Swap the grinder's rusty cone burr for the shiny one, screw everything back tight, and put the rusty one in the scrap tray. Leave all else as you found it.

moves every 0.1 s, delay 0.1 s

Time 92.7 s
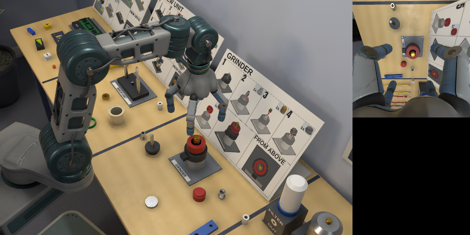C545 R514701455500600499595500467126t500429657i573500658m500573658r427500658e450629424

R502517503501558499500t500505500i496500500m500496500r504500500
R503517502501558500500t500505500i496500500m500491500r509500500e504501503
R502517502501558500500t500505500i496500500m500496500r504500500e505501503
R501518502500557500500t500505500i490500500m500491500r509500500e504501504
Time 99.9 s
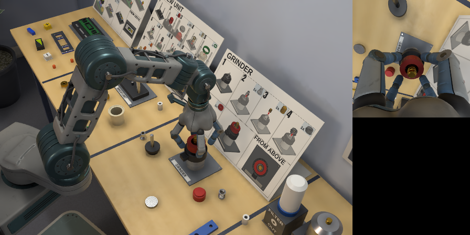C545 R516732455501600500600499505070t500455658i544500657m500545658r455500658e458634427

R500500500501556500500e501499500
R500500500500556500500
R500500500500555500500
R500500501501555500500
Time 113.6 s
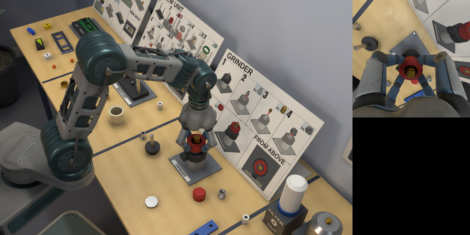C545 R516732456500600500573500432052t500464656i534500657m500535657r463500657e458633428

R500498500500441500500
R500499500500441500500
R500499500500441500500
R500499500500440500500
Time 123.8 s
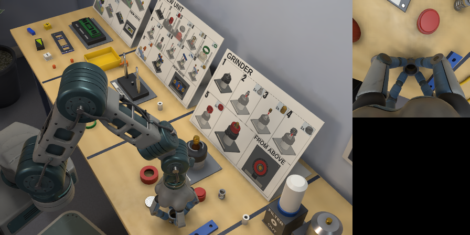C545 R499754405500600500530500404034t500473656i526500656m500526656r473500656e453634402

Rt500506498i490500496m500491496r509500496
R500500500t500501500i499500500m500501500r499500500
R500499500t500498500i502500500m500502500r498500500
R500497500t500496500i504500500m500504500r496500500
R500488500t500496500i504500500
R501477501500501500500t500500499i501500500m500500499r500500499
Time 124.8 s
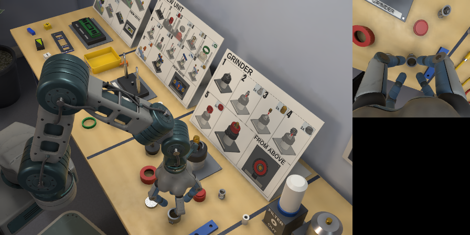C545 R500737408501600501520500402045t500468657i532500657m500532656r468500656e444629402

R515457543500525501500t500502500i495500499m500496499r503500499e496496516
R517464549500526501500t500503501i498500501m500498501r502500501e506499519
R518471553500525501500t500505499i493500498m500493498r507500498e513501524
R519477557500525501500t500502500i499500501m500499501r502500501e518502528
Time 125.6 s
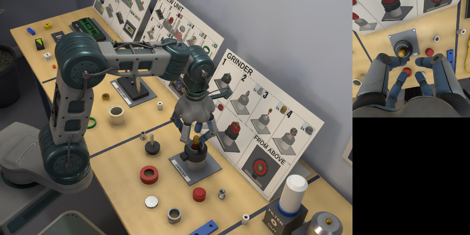C545 R514715449500600500453500412037t500472657i527500657m500528657r472500656e449628421

R506520516t500503499i495500499m500495499r504500499
R502524506t500502501i499500501m500499501r502500501
R501524502t500504498i494500498m500494498r506500498
R500519501t500503501i497500501m500498501r502500501
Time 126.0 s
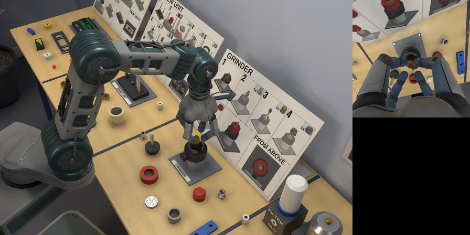C545 R516724456500600500448500415031t500474657i524500657m500525657r475500657e455631427

R500512500t500511501i490500501m500490501r510500501
R500505500t500510501i491500501m500491501
Rt500506499i495500500m500493500r510500500
Rt500505497i493500496m500493496r507500496
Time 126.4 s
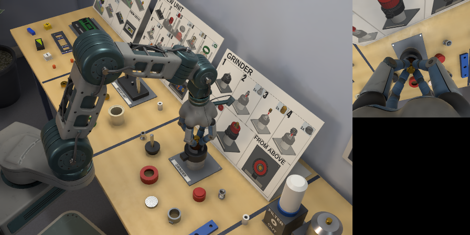C545 R516728456500600500448500415017t500482659i517500659m500518659r481500659e457632428

Rt500514492i480500488m500479488r520500488
R500501500t500522487i469500479m500469479r531500479
Rt500523485i467500476m500466476r534500476
R500500500500487500500t500523485i466500475m500465475r535500475
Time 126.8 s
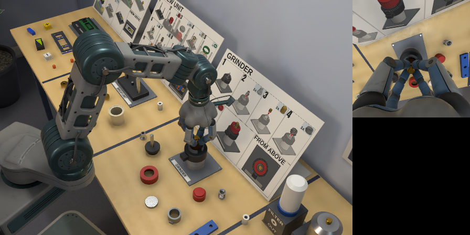C545 R516728456500600500448500415014t500484657i516500657m500517657r483500657e457632428

R500499500500464500500t500518490i473500483m500472482r528500482
R500499500500447500500i474500484m500473483r527500483
R499499500500442500500t500520489i471500481m500470480r530500480
R499499500500441500500t500522487i468500478m500467477r533500477e499503494
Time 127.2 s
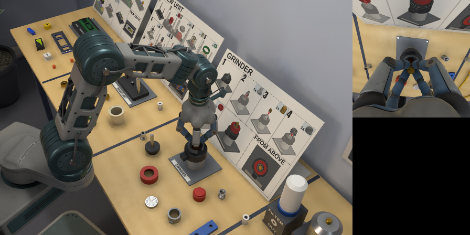C545 R516728456500600500501500400014t500484657i516500657m500517657r483500657e457632428

R499499500500441500500t500523486i466500476m500466475r534500475
R499499499501441500500
R499499499501441500500
R499499499500441500500
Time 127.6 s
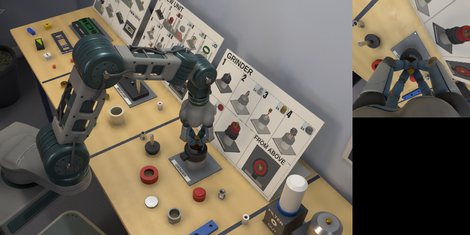C545 R516728456500600500576500435014t500484657i516500657m500517657r483500657e457633426

R499499499500441500500
R500499499500441500500
R500499499500440500500e500504496
R500499499499440500500
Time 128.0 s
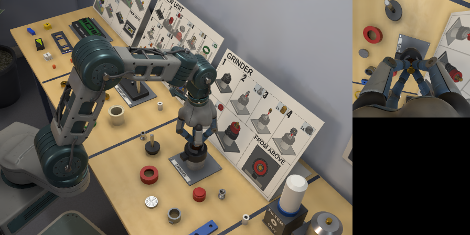C545 R515728456500600500599500516014t500484657i516500657m500517657r483500657e457633425

R500499499499441500500
R500499499500441500500
R500499498500441500500
R500499498500441500500
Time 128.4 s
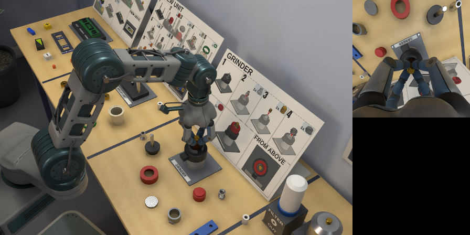C545 R515728456500600500551500586014t500484657i516500657m500517657r483500657e457635424

R500499499500441500500e500504496
R500499499500441500500
R500499499500441499500
R500499499499441499500
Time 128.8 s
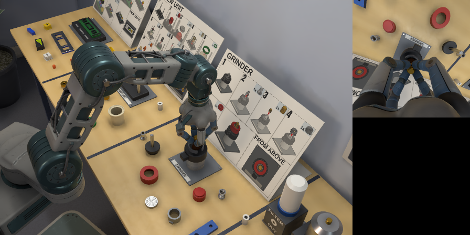C545 R515728455500600501468499595014t500484657i515500657m500517657r483500657e457636423

R500499499500441499500
R501499499500441500500
R501499499500441500500
R500499500499453500500t500512494i482500489m500481489r519500489e499505498
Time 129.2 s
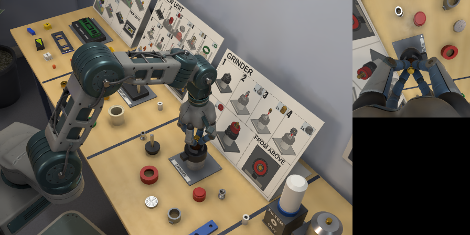C545 R516728455500600500407500537014t500484657i515500657m500517657r483500657e457636423

R500499500500474499500t500499500i501500500m500499500r501500500
R500499500500490499500t500498500i502500500m500502500r498500500
R500499500500496500500t500496500i504500500m500504500r496500500
R500500500500510500500t500493499i508500499m500507499r494500499
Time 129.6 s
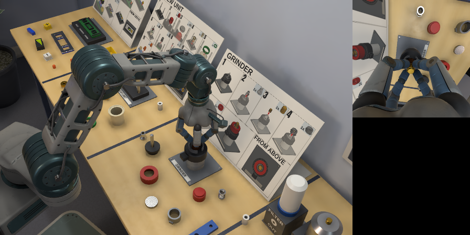C545 R516728455500600500400500502019t500481657i518500657m500519658r480500658e457637422

R500500500500533500500t500493500i508500500m500507500r493500500
R499500500500550500500t500496500i505500500m500504500r496500500
R500500501500555500500r499500500
R500500501500555500500
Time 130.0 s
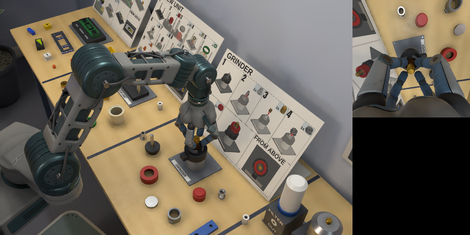C545 R516728455500600500414500551032t500475657i525500657m500525657r474500657e457637422

R500500500500556500500
R500500500500556500500
R500500500500556500500
R500500500501556500500e502501500
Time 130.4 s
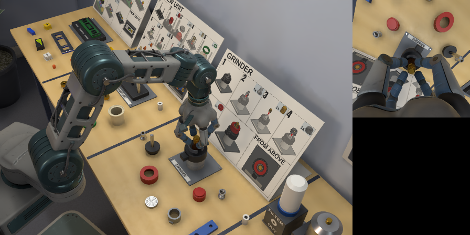C545 R516728455500600500478500597032t500475657i525500657m500525657r474500657e457635423

R500500501501556500500
R500500500500555500500
R500500501500555500500
R500500500500556501500
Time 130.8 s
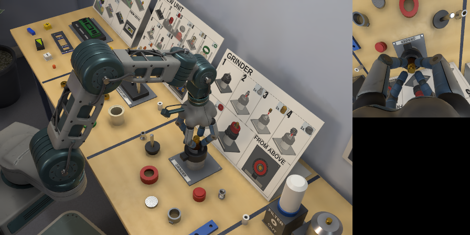C545 R516728456501600500556500583032t500475657i525500657m500525657r474500657e457635424

R500499499501556500500
R500500499500556500500e500500499
R500500500500556500500
R500500500500556500500
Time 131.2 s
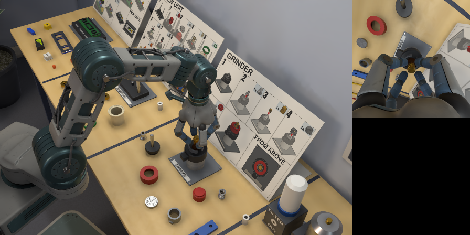C545 R516728455500600500599500516032t500475657i525500657m500525657r474500657e457634425

R500500500501555500500
R500500500501555500500
R500500499500556500500
R500500501500556500500
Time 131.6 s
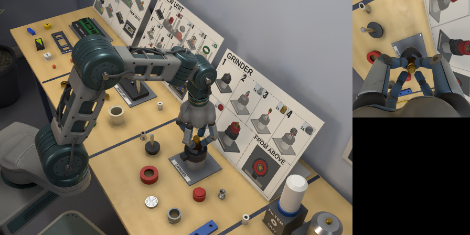C545 R516728455500600500579500439032t500475657i525500657m500525657r474500657e457633425

R500500501500556500500e500500501
R500500500500556500500
R500499500500555500500
R500500501500544500500t500511500i489500500m500488500r512500500
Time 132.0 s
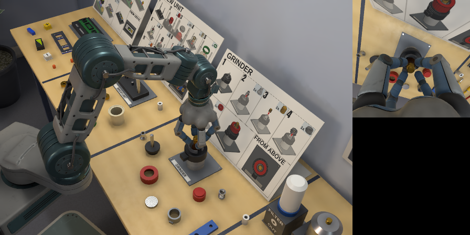C545 R516728455500600500510500400032t500475657i525500657m500525657r474500657e457633426

R500500500500524500500
R499500499500508500500t500511500i489500500m500488500r512500500
R500499500500502500500t500503498i495500497m500494496r506500496
R500500499t500512492i482500488m500480487r520500487
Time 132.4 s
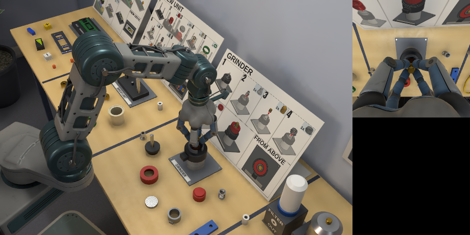C545 R516728456500600500478500402016t500483659i518500658m500518659r482500659e457632427

Rt500520486i471500478m500469477r531500477
Rt500520487i470500479m500469478r531500478
R500498499500496500500i472500481m500470479r530500479
R500498500500475500500t500515491i477500486m500476484r525500484
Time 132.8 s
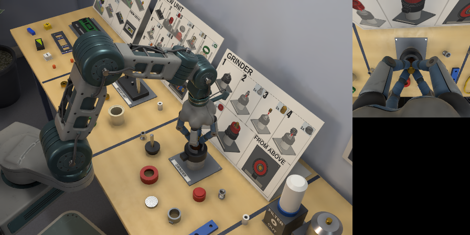C545 R516728456500600500478500402014t500483656i516500656m500516657r483500657e457632427

R500498500500453499500t500516491i476500485m500475484
R500498500500442499500t500515492i478500486m500476485r524500485
R500498500500440500500t500514492i479500487m500477485r523500485e500504494
R500498500500439500500m500478486r523500486
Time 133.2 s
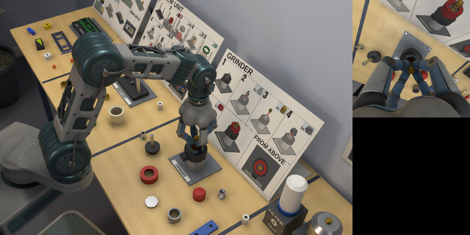C545 R516728456500600500543500410014t500483656i516500656m500516657r483500657e457632427

R500498500500439500500i480500488r522500487
R500498500500439500500t500513493m500479487
R500498500500439500500
R500498500500439500500r521499487
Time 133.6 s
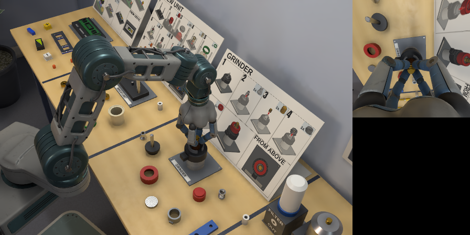C545 R516728456500600500597500477014t500483656i516500656m500516657r483500657e457633425

R500498500500440500500r521499487
R499498500500440500500i481499488r521499487e500504496
R499498500500439500500
R500498500500439500500
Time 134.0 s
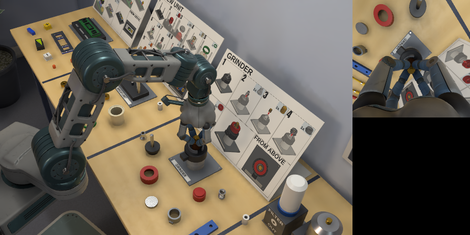C545 R516728456500600500579499561014t500483656i516500656m500516657r483500656e457634424

R500498500499439500500
R500498500499439500500i481499489r521499487
R500498499500440500500
R500498499500440500500
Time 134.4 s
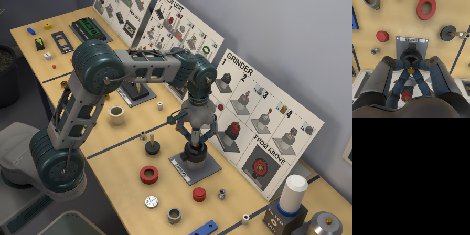C545 R516728456500600500503500600014t500483656i517500656m500516657r483500656e457635424

R500498500500440499500e499504497
R500498500500439499500
R500498499500439500500i481499489r521499488
R500498499500440500500
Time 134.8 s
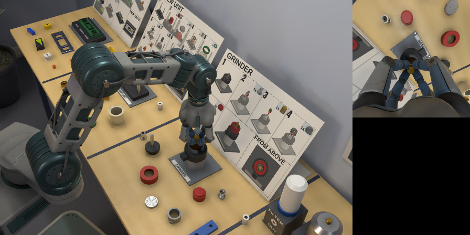C545 R516728456500600500424500565014t500483656i516500656m500516657r483500656e457636423

R500498499500444500500t500509495i486499492m500484491r516499491
R500498499500462499500t500503498i495500497m500494497r506500497
R500498499500483499500t500499500i501500500m500501500r499500500
R500498499500494500500t500497500i503500500m500503500r497500500
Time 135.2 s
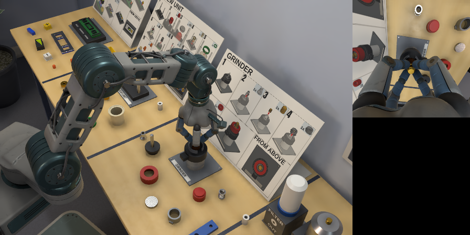C545 R516728456500600500400500505016t500482656i517500656m500517657r482500657e457636423

R500499499500501500500t500496500i505500500m500504500r496500500
R500500500500521500500i504500500
R499500500500543500500e500501500
R499501501500553500500t500498501i502500501m500503500r498500500
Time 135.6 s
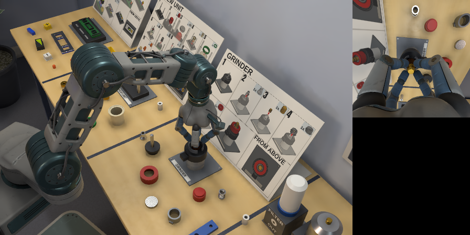C545 R516727455500600500403500522024t500478656i522500656m500521657r478500657e457636422

R499501501500555500500t500498501i502500501m500503500r497500500
R500500501500556501500t500497501i503500501m500503500
R500500501500556501500
R500500500500556500500
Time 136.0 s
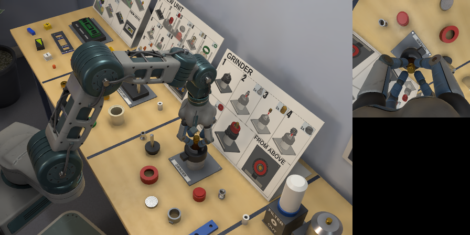C545 R516728456500600500449500586030t500476657i524500657m500524657r476500657e457636423

R500500500500555500500e500500500
R500499500500555500500
R500500499500556500500
R500500500500556500500
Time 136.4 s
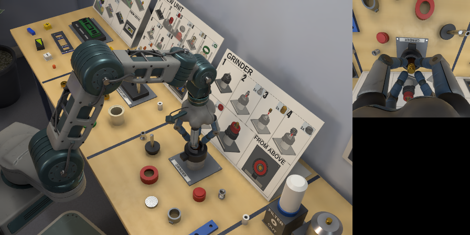C545 R516728455500600500528500596031t500475657i525500657m500525657r475500657e457635424

R500500501501555500500
R500500500501555500500e501500500
R500500500500556500500
R500500500500556500500
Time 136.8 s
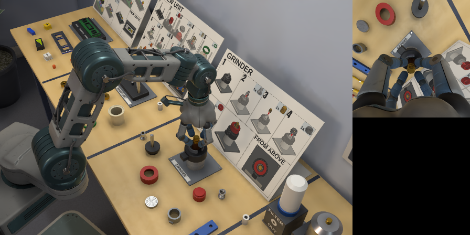C545 R515728455500600500589500546031t500475657i525500657m500525657r475500657e457634424

R500499500500555500500
R500499499501555500500
R500500499501556500500e501500499
R500500500500556500500
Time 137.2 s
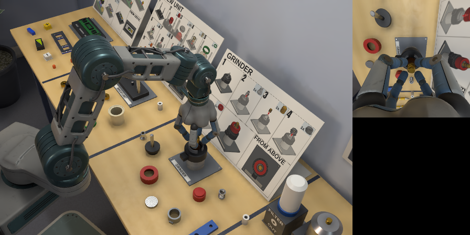C545 R515728456500600500594500467031t500475657i525500657m500525657r475500657e457633425

R500500500500555500500
R500500501500555500500
R500500500500556500500
R500500500500556500500
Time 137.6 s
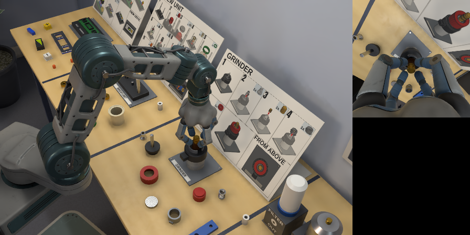C545 R516728456500600500541500409031t500475657i525500657m500525657r475500657e457633426

R500500501501552500500t500505500i495500500m500495500r505500500
R500499500500534500500t500512500i489500500m500489500r511500500e500500499
R500499499500515500500t500512500i489500500m500489500
Rt500501499i498500499m500498499r502500499
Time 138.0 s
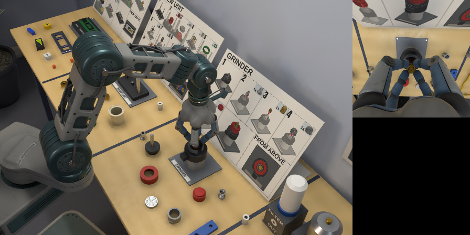C545 R516727456500600500481500402018t500482658i519500658m500519657r481500657e457632427

Rt500505496i493500495m500493495r508500495
Rt500511493i484500490m500484490r516500490
Rt500514492i479500488m500479488r521500488
Rt500514492i480500488
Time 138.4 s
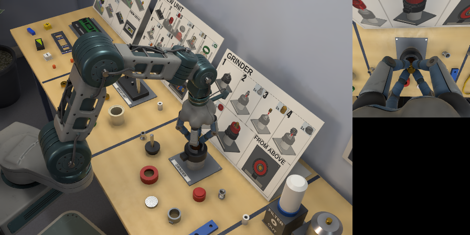C545 R516728456500600500480500402015t500483657i517500656m500517656r483500656e457632427

Rm500481489
R500499500500496500500
R500499500500476500500
R500499500500454500500
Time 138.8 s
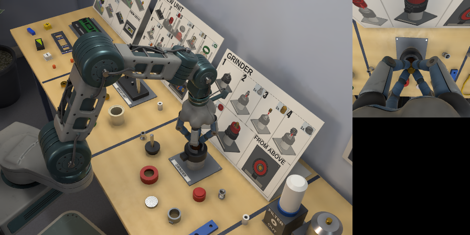C545 R516728456500600500486500401015t500483656i517500656m500517656r483500656e457632427

R500499499500442500500
R500499499500440500500
R500499499500439500500
R500499499500439500500
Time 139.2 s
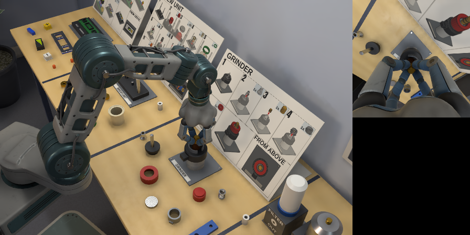C545 R516728456500600500563500423015t500483656i517500656m500517656r483500656e457633426

R500499499500440500500e499504495
R500499499500440500500
R500499499500440500500
R500499499500440500500
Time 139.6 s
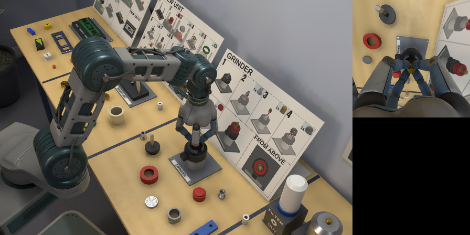C545 R516728456500600500600500500015t500483656i517500656m500517656r483500656e457634425

R500499499500440500500
R500499499500439500500
R500499499500439500500
R500499499500440500500e500504496
